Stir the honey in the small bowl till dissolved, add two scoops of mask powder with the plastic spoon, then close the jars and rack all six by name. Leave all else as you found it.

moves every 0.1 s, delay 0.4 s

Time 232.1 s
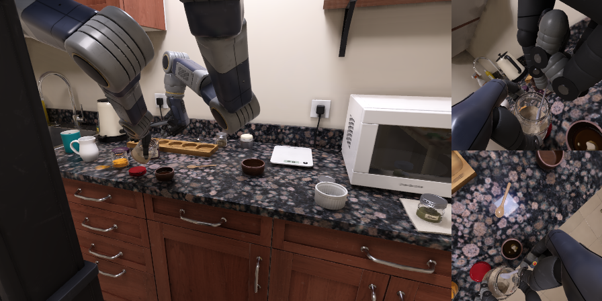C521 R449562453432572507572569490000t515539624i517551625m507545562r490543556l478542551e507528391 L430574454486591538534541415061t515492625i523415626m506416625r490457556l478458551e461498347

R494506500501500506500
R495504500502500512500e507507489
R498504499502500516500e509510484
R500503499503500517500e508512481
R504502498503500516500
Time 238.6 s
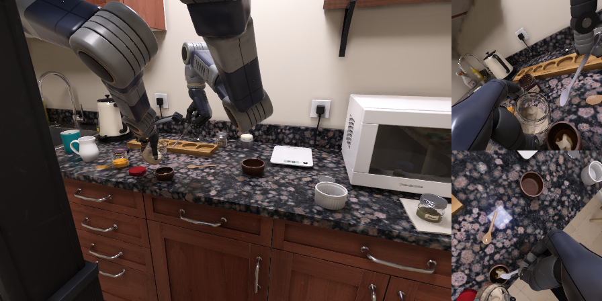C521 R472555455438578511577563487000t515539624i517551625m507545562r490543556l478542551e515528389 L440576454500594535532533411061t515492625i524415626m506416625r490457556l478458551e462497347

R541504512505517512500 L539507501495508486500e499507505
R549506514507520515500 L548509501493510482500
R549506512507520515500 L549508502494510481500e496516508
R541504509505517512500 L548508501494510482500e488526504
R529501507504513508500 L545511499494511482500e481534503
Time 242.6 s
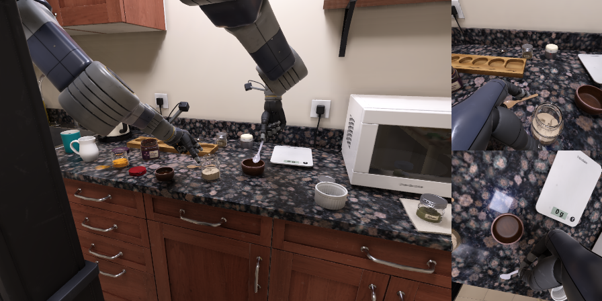C521 R537567455474568431536573558000t515539624i517551625m507545562r490543556l478542551e534508397 L477580454559581506510501400092t516508624i524403627m506399626r490459565l479461560e451516350

R511505491504471498500
R512504491504471499500 L499499499
R513505491504471499500
R514505490505472499500
R514504490505472499500
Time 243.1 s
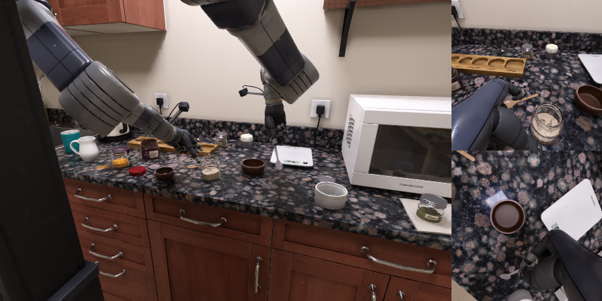C521 R545570452513572432506568573000t515539624i517551625m507545562r490543556l478542551e538511392 L477580454559581506510501400092t516508624i524403627m506399626r490459566l479461560e451516350

R514504490504471498500
R514505490504471498500e511506475
R515505490504471499500
R515505489504472499500
R512504490504476499500
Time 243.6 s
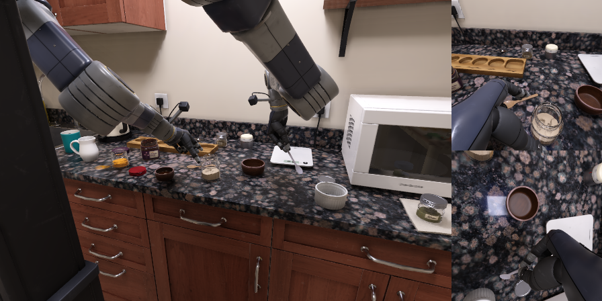C521 R555574448549576458463562569000t515539624i517551625m507545562r490543556l478542551e545518376 L477580454559581506510501400092t516508624i524403627m506399626r490459566l479461560e451516350

R509503492503481499500
R504502495501489499500
R500500498
R499499500
hold
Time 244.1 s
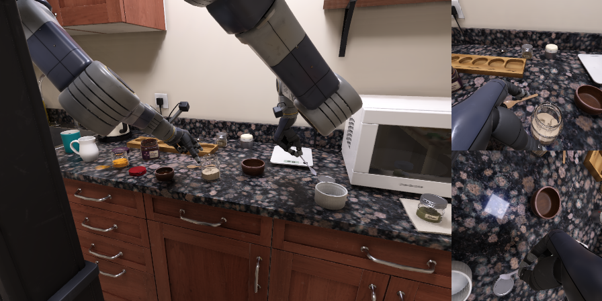C521 R563576444563577490436559549000t515539624i517551625m507545562r490543556l478542551e549522363 L477580454559581506510501400092t516508624i524402627m506399626r490459566l479461560e451516351

R499500499501500500500
R499506499503502501500
R498513498504503501500
R497517498505504501500
R495517499505504501500
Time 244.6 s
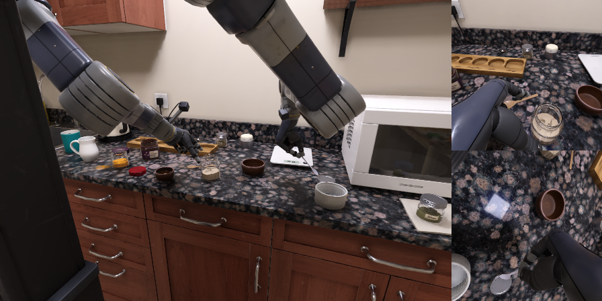C521 R564577444564577493435559548000t515539624i517551625m507545562r490543556l478542551e549522362 L477580454559581506510501400092t516508624i524402627m506399626r490459566l479461560e451516351

R494515500
R493514500 Li500497499
R491514501501500500500
R491514501
R491514501
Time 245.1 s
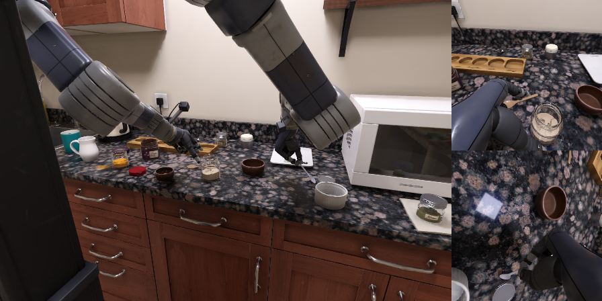C521 R563585444562579495436554555000t515539624i517551625m507545562r490543556l478542551e546526358 L477580454559581506510501400092t516508624i524402627m506399626r490459566l479461560e451516351

R491514501
R491513501
R492512501e499499505
R494507501e501498504
Re501500502
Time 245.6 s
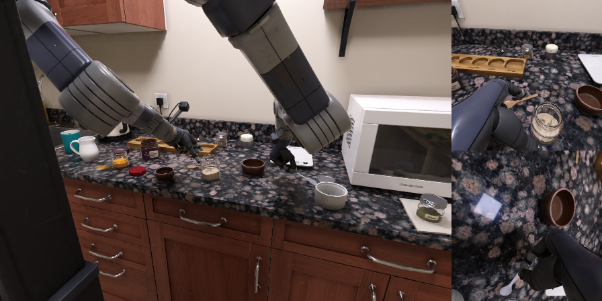C521 R558594445562579495437553556000t515539624i517552625m507545562r490543556l478542551e542529359 L477580454559581506510501400092t516508624i524402627m506399626r490459566l479461560e451516351

hold
hold
hold
R499499499
R499499500500504500500
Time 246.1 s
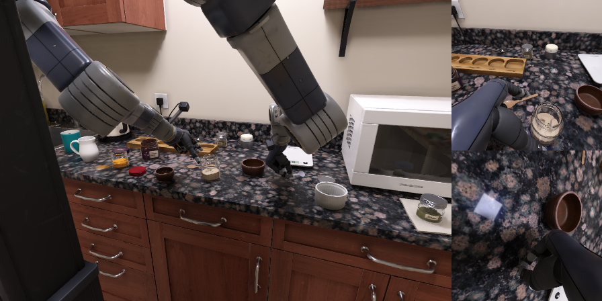C521 R556597445562579495437553556000t515539624i517552625m507545562r490543556l478542551e542529360 L477580454559581506510501400092t516508624i524402627m506399626r490459566l479461560e452516351

R499499502500511500500
R498499504500517500500
R498499504500520500500
R499499504500521500500
R499500504500521500500
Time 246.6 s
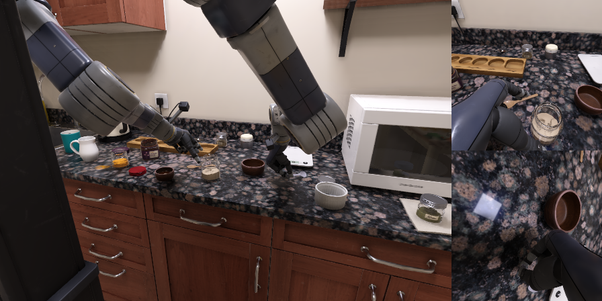C521 R557597446561579491441553561000t515539624i517552625m507545562r490543556l478542551e541529361 L477580454559581506510501400092t516508624i524402627m506399626r490459566l479461560e452516351

R499499504500519500500
R499499503500517500500
R499499502500513500500
R499499500500506499500
hold
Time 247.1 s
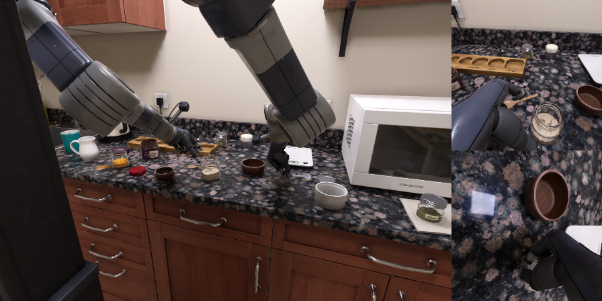C521 R556597447553579468467553578000t515539624i517552625m507545562r490543556l478542551e539528369 L477580454558581506510501400092t516508624i524402627m506399626r490459566l479461560e452516350

hold
hold
Rt501504499i500496499
Rt500499500i500499500 Li500497499
Rt500498500i500501500
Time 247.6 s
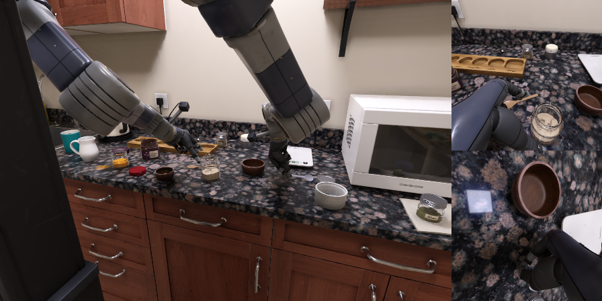C521 R556597448549579462477553581000t515539624i517552625m507545562r490543556l478542551e538527371 L477580454559581506510501400092t516508624i524402627m506399626r490459566l479461560e452516350

Rt500497500i500502500
Rt500497500i499504500
Rt500496500i499507500m500500502r500499502l500499501
Rt500498500m500497504r500500504l501497503
Rt501499500m500497506r500499504l500498504
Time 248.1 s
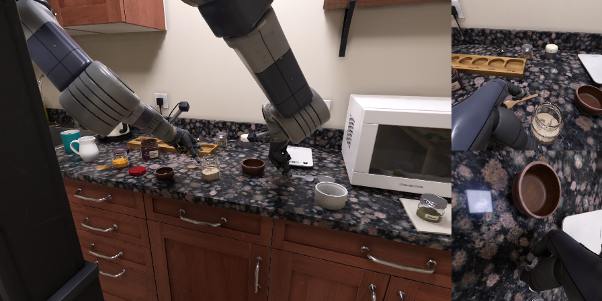C521 R556597448549579462477553581000t514537624i516553626m507545562r490543556l478542551e538527371 L477580454559581506510501400092t516508624i524402627m506399626r490459566l479461560e452516350

Rm500500505r500497504l501499506
Rm500500504r500497504l501499505
R496498498r500499504
R491497496m500500502r500501503l500500502
R487494494m500500502r500500502
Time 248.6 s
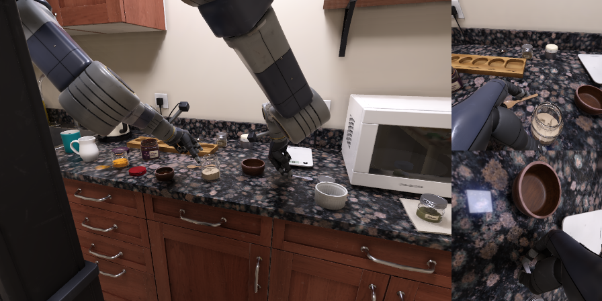C521 R556597448549579462477553581002t515534624i516560626m507543568r490541561l478540555e538527371 L477580454559581506510501400092t516508624i524402627m506399626r490459566l479461560e452516350

R485489494m500500502r500500502l500500501
R487482495m500500502
R491473497m499500502e506496498
R494470498
R495474497
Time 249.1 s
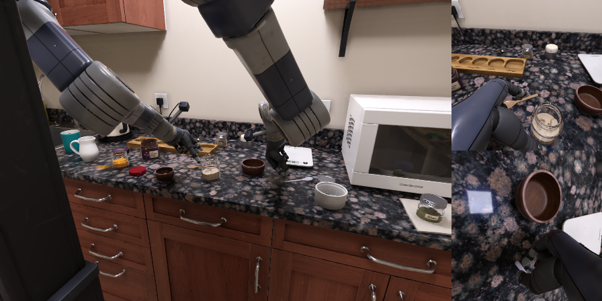C521 R552595446549579463477553581003t515534624i516560626m507543572r490540565l479539559e538529368 L477580454559581506510501400092t516508624i524402627m506399626r490459566l479461560e452516350

R496483497
hold
hold
R499499500
hold
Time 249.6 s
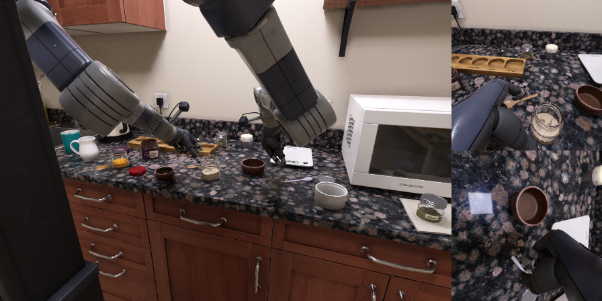C521 R549582445549579463477553582003t515534624i516560626m506543574r490540566l479539559e540528367 L477580454559581506510501400092t516508624i524402627m506399626r490459566l479461560e452516351

hold
Rt500499501i500501500
Rt500495501i500507501m500500504
Rt500481503i499521503m499505523
Rt500467501i504532501m499528543
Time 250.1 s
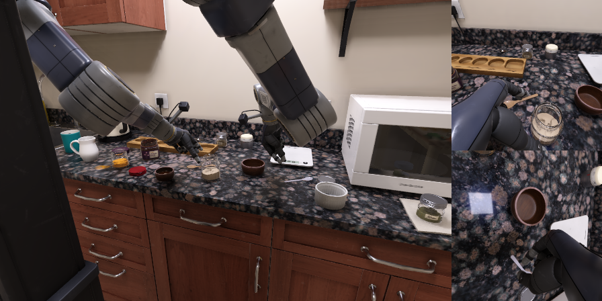C521 R549582445549579462477553581003t515534624i516560626m506543574r490540566l479539559e540528367 L477580454559581506510501400093t516508624i524401627m506399626r490459566l479461560e451516350

Rt500464498i507529499m500552543
Rt500472496i506524496m501551525
Ri505514497m501536507
Ri502507498m501517500
hold
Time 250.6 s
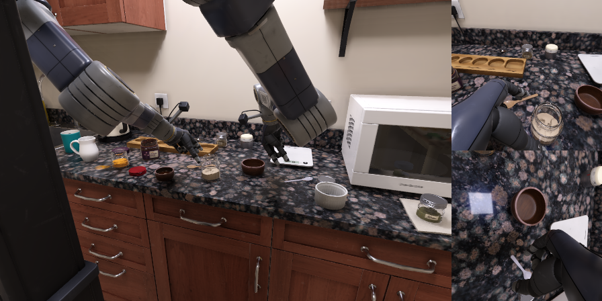C521 R549582445549579462477553581063t515503626i519592628m505569618r490540566l479539559e540528367 L477580454559581506510501400093t516508624i524401626m506399626r490459566l479461560e451516350

R500499499501501501500t500504501i500496501m500495500 Li500498499
R509500499504505503500i500495501m500495500
R520501500508510504500t500508501i500494500m500495500
R529501499511514506500i500496500m500496500
R534501498514516508500t500505501i500499500m500497500
